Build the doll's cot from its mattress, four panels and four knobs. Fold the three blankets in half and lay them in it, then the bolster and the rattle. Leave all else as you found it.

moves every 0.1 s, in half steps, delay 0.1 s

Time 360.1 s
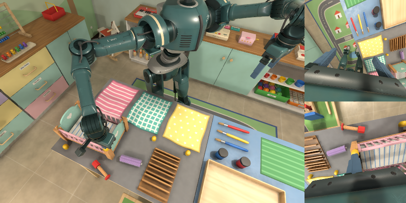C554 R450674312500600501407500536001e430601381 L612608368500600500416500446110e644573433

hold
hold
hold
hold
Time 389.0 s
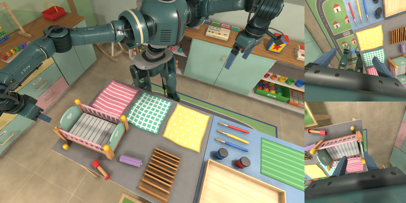C554 R391644330508598519407500536050e406594391 L590609381500600500418500443110e619574447

R500554500e500546500 L500554500e503548501
R500552500e500544500 L500552500e502548499
R500546500e500544500 L500546500e502546499
R500542500e500542500 L500540500e500542500
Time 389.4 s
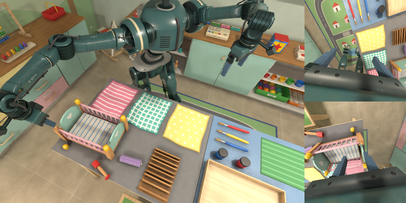C554 R391655330508598519407500536050e406603391 L590620381500600500418500443110e619584448

R500538500e500542500 L500536500e498540501
R500526500e500540500 L500526500e496534499
L500512500
L500502500
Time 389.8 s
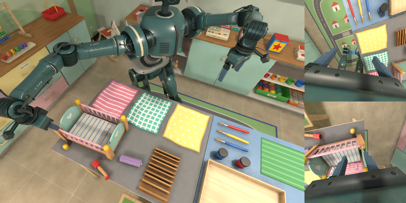C554 R391662330508598519407500536050e406612391 L590628381500600500418500443110e619593447

R500500500
hold
hold
R492526475
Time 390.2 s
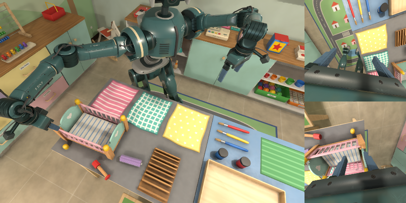C554 R391663330508598519407500536050e406613391 L590628381500600500418500443110e619593447

R485554456
R488578458502500499500
R490582472
R495582485
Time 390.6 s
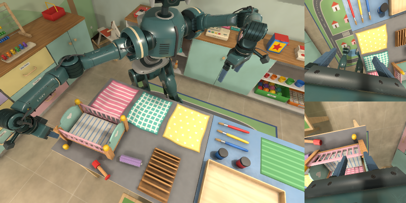C554 R389672323508598519407501536050e411624382 L590628381500600500418500443110e619593447

R497586492
R497588497501500502500
R497580499
R499550498
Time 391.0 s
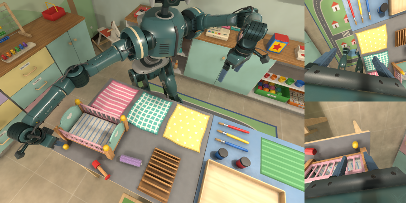C554 R388690321508598520407500536050e416632378 L590628381500600500418500443110e619593447

R500518500
hold
hold
hold
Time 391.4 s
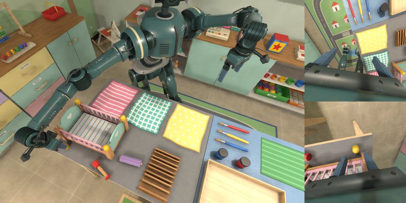C554 R388696321508598520407500536050e417635377 L590628381500600500418500443110e619593447

hold
R497520503500500500503
R497538505500500500495
R497548505
R500546506500500500491
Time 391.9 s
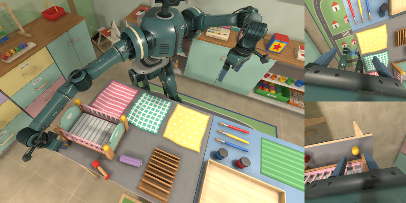C554 R388700321508598520407500536051e417637376 L590628381500600500418500443110e619593447

R503546508
R503544508
R501528504
hold
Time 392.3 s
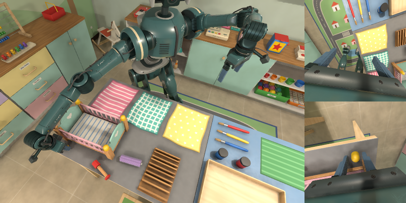C554 R388710322508598520407500536042e419641376 L590628381500600500418500443110e619593447

hold
hold
R500500500500500500460
R500500500500500500460
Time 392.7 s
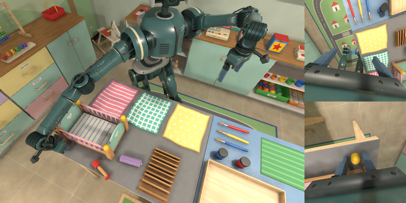C554 R388712323508598520407500536041e419641376 L590628381500600500418500443110e619593447

R500500500500500500463
hold
hold
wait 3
R498462494
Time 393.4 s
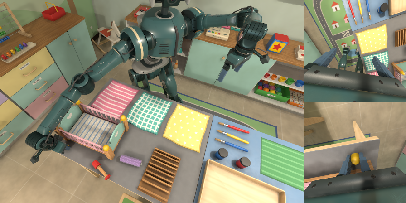C554 R388712323508598520407500536025e419641376 L590628381500600500418500443110e619593447

R496426489
R496408493
R500410500
R499410504
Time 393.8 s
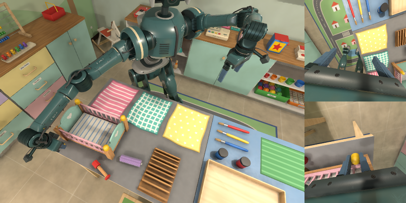C554 R387699321508598520407500536025e417636377 L590628381500600500418500443110e619593447

R498410507
R496414518
R493422530500500500500
R491452541498498501500
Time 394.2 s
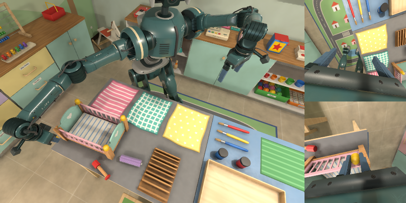C554 R387680323507598520407500536025e412625382 L590628381500600500418500443110e619593447

R492486551e481412549
R491504554
R495504535501502497500
hold
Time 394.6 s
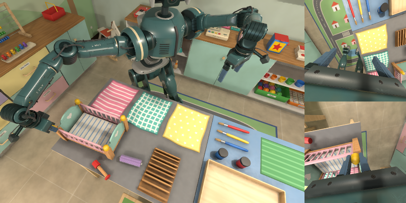C554 R385675334507598519406499535025e407607392 L590628381500600500418500443110e619594447

hold
hold
R499506503
R498512507
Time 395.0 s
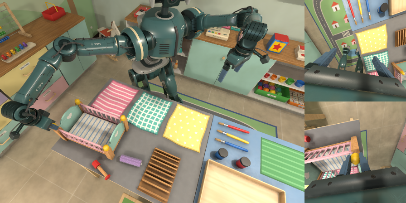C554 R385675335508598520407500536025e407606393 L590628381500600500418500443110e619593447

R499514504
R501514502
R500516500
R500516500
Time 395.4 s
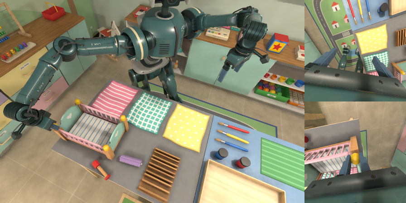C554 R385678336508598520407500536025e407607393 L590628381500600500418500443110e619593447

R500516500
R500516500
R500510500
hold
